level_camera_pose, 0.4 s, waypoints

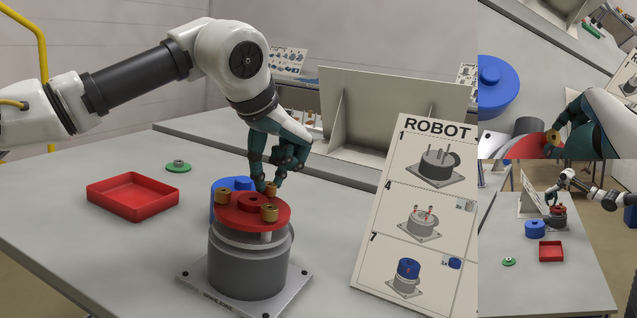R 66 230 557, -1 100 1, 79 0 61, 10, tips 15 29 124, 15 63 126, 6 45 63, -10 43 56, -22 42 51. Base. Camera 387, 3 33 94, 100 -8 0
R517557389499600501579500561010t500500500i500500500m500500500r500500500l500500500 B500500500

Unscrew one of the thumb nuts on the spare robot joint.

R517557390499600501579500561000t500510498i502490497m500500501r500499501
